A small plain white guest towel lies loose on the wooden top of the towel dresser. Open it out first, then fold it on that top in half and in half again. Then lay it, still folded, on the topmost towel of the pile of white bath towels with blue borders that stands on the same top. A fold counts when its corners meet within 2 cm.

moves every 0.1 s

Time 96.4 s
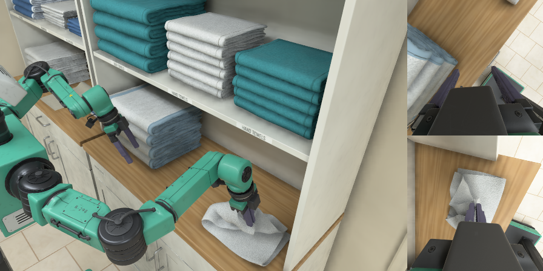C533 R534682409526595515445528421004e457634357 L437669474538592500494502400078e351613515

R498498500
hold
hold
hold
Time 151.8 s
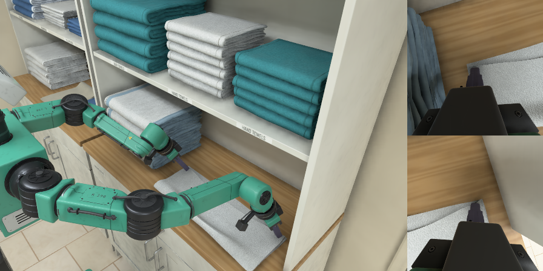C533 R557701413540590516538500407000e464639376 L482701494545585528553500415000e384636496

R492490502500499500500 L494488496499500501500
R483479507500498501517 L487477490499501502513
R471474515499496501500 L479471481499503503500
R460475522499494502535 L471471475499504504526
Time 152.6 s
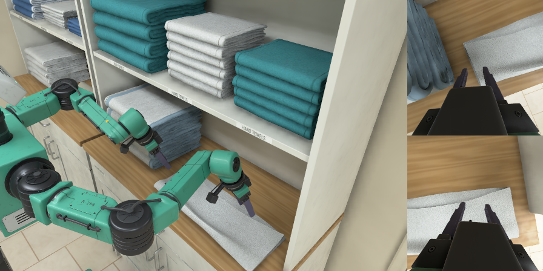C533 R530687430533592520550500414047e460634363 L463682478537590521545502411037e376623504

R443492543498491505500 L460479487498504506500e483488512
R443495545498491504509 L461480492498504505508e482490512
R445498546498492503500 L464482497498503504500e480490512
R447500545497493503500e509498525 L466484500498503504500
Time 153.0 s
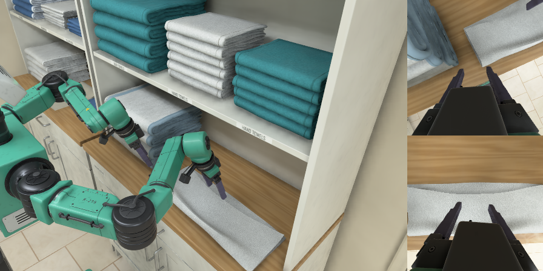C533 R507685448526594521560500420065e462634367 L447674474533593517540502408054e367619509

R449503544497494502500e509498530 L469485503498503504500
R452505544497495500500e508499535 L471487506499503503500
R455508543496495499500e506501541 L474489509499503502500
R457509543495496499500e502501545 L476491512500502502500
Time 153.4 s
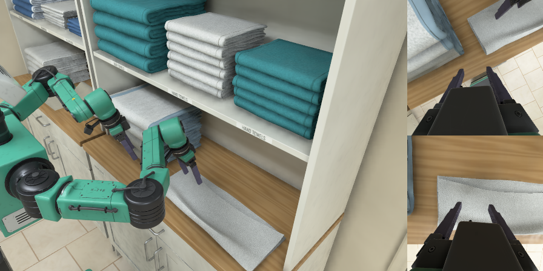C533 R487687467525595517566497425065e465633382 L435669477531594514536502407054e357616514

R458510542495497499500 L477492513500502502500
R462509540496497498500 L479492512500502501500
R475506524 L487494507
R490501508500499499500
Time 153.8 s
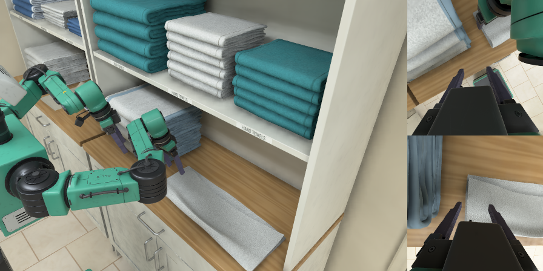C533 R472692482526596512569490428065e464634400 L427666482530595513533502406054e349616517

L500499498500500501500
hold
hold
hold
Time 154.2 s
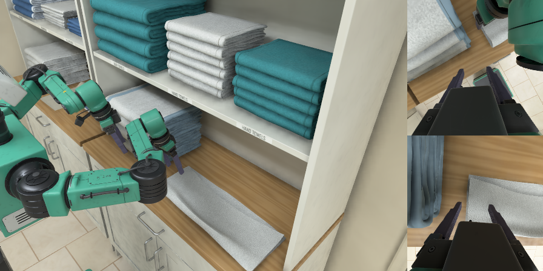C533 R472692482526596513569491429065e464634401 L427666481529595513533502406054e349616517

hold
R501499499 L499500500
R502500498 L500501500
hold
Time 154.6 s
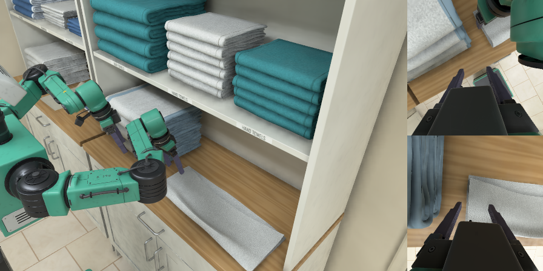C533 R472692482526596513569491429065e464634400 L427666482529595513533502406054e349617517

hold
hold
R500509499
R500518499
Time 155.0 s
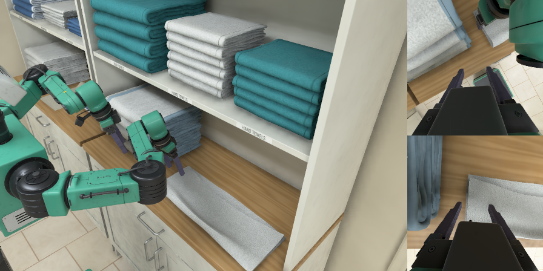C533 R473694482526596512569490429065e464635400 L427666482529595513533502406054e349617517

R500521499
R499518499
R499514499
R500510499500500500484
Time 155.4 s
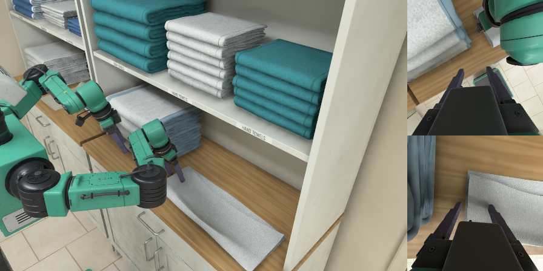C533 R473702482526596513569490428065e463639400 L427666482529595513533502406054e349617517

R501506497
R502503496499500499472
R503503496498500498500
R504504495497500498490
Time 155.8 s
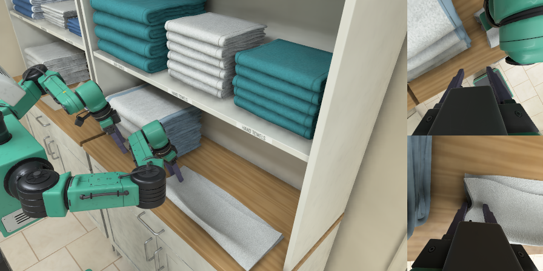C533 R474702481529595511569487428029e463639400 L427666482529595513533502406054e349617517

R505503494497500498490e500497501
R506503493497500497490
R506503492497500497490
R506502492498500499491
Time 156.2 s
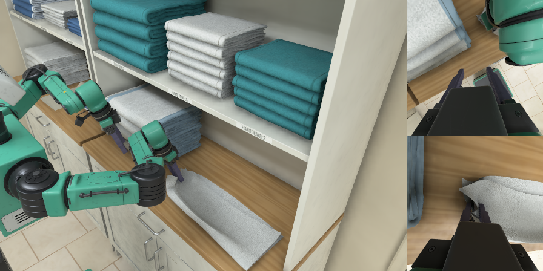C533 R476702479533594507568482429011e463638401 L427666482529595513533502406054e349617517

R506502492501500503491
R505502493505500506495
R504502494507500507495
R502502496506500506500
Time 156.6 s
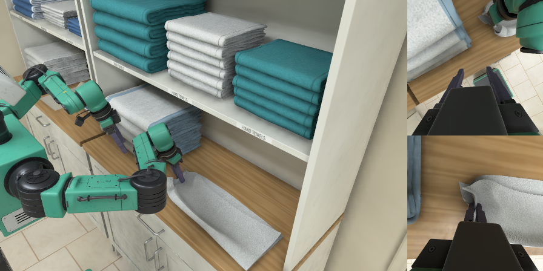C533 R478701477525596514569492428006e464638395 L427666482529595513533502406054e349617517

hold
L500499500
hold
hold
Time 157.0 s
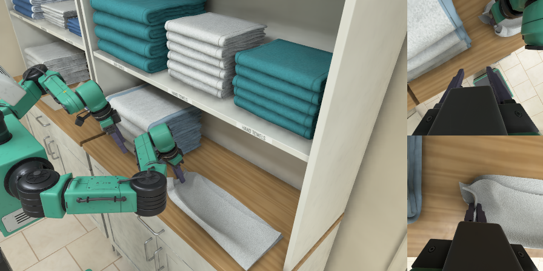C533 R478701477524596515569494428006e464638393 L427666482529595513533502406054e349617517

R500492498502500501500
R501482498504500502500
R502475497504499502500
R502473496503499500500
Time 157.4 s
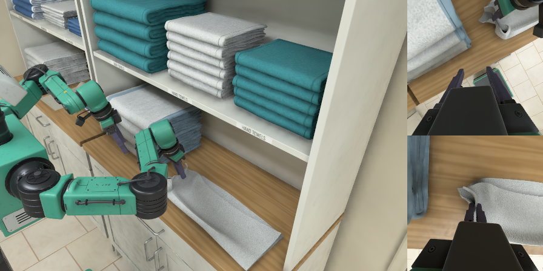C533 R479694476522595520570499428005e465637390 L428666482529595513533502406054e349617517

R502473496503500499500
R503476496
R502485497501500499500
R500494499
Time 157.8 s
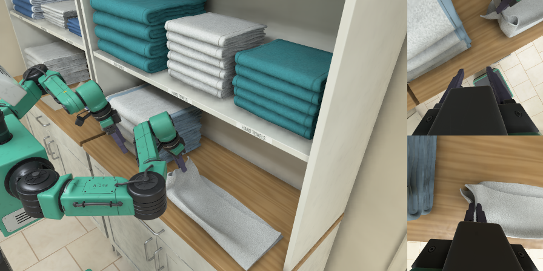C533 R480686475524595522570500428005e465634387 L427666482529595513533502406054e349617517

hold
hold
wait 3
R506486492502500498500e500493490 Le500500500
R513473485504500496500
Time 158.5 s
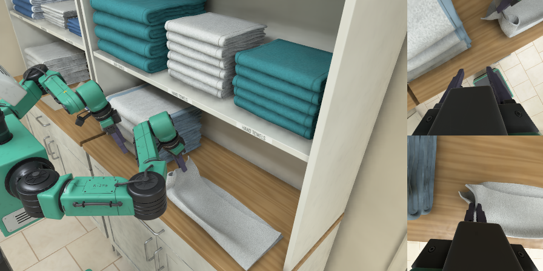C533 R481684474525594523570499428005e465633385 L427666482529595513533502406054e349616517

R516468479504500496500
R518470476503500497500
R522473475502500497500
R524476474501500497500
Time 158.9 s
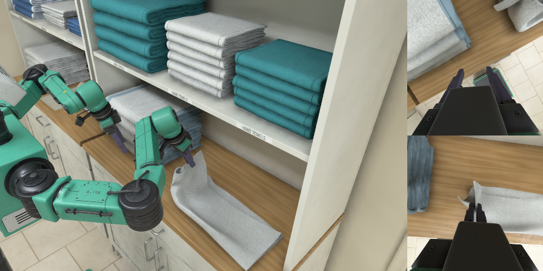C533 R490672464530591528570499428005e463630374 L427666482529595513533502406054e349616517

R526479471501500497500
R527483468501500497500
R528487467501501497500
R528491466
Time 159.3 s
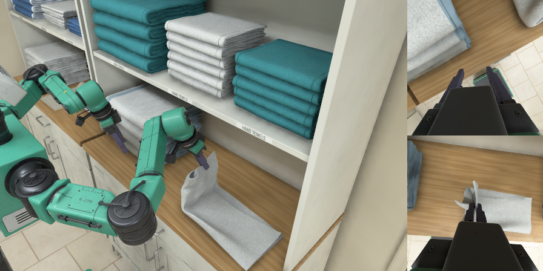C533 R502664451534589530569498428005e460630364 L427666482529595513533502406054e349616517

R529496467500500498500
R529501467
R528505467499501499500
R528508467499501499500
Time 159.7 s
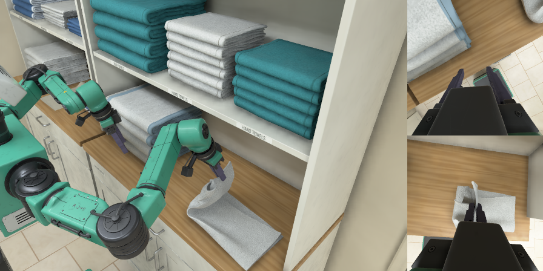C533 R515665437535589529569497428005e457631357 L427666482529595513533502406054e349616517

R526512469498501499500
R524515471498500500500
R522518473498500501500
R521520476498501501500
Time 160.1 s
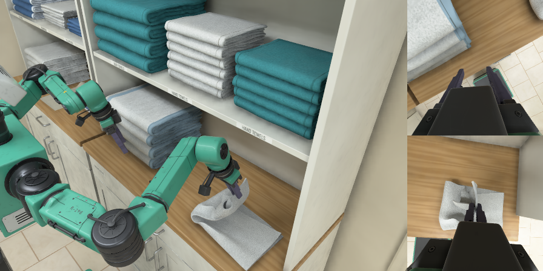C533 R526672424534590527569496428005e455632354 L427666482529595513533502406054e349616517

R518522479498501501500
R515523482498500501500
R512524484498500501500
R510523486498500501500
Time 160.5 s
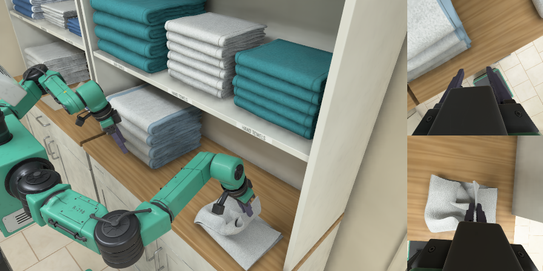C533 R533682416532592524569495428005e456633355 L428666482529595513533502406054e349616517

R508523488498501501500
R507521491498501501500e504500505
R504513495
hold
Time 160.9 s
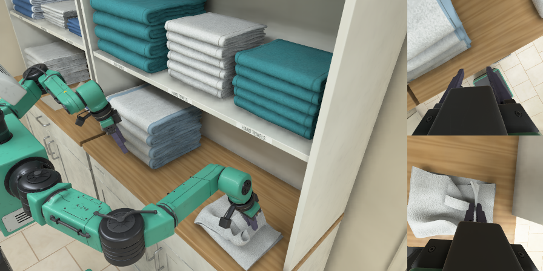C533 R537691412530593522569495427005e457634357 L428666482529595513533503406054e349616517

hold
hold
hold
hold
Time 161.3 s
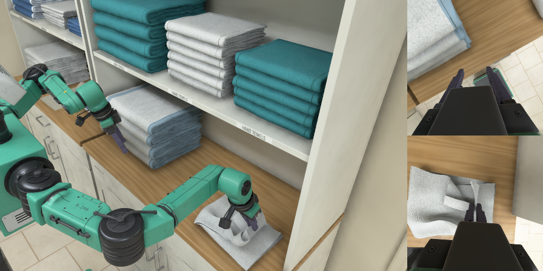C533 R537691412530593522569495427005e457634357 L427666482529595513533502406054e349616517

R501500498500500500512
R502500496500500500529
R503500495
R503499495500500499529
